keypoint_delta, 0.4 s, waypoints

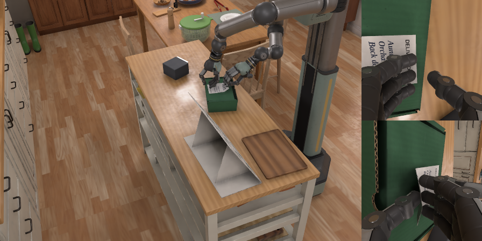R 173 1156 1731, -78 58 -22, -56 -81 -16, 0, tips 0 -9 145, 23 6 146, 0 6 147, -23 4 146. L 66 1150 1736, -26 96 -1, -96 -26 -2, 14, tips 0 17 145, 23 -15 147, 0 -15 146, -23 -15 146. Base. Camera 1259, -4 63 78, 100 7 0

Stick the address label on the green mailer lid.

R500499499500502501500502501t500503499i500499500m500496498r500500500 L505524501503500500494498500t500500500i500501500m500500500r500499500 B500500500
